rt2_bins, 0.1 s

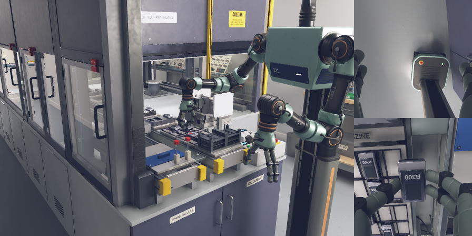R 409 -431 275, 0 -1 -100, 97 26 0, 31, tips 0 -24 145, 12 23 146, -12 23 146. L 429 230 310, 13 1 -99, 2 -100 0, 126, tips 0 75 145, 12 -74 147, -12 -74 147. Base. Camera 1082 1028 798, -37 -88 -29, -92 39 0

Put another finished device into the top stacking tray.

0 118 145 129 128 128 128 223 128 128 128 128 128 128 128 128 128 128 128 128 128 128 128 0 128 128 128 128 128 128 128 128 128 128 128 128
